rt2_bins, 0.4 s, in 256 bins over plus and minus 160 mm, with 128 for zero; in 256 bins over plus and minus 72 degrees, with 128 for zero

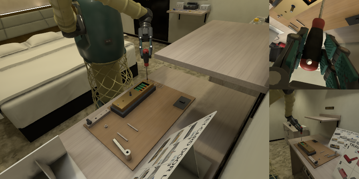R 590 104 250, 62 -35 -70, 50 87 0, 32. Base. Camera 1304 -265 620, -74 29 -61, 42 90 -9

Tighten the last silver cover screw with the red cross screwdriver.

0 131 123 137 128 128 129 209 128 128 128
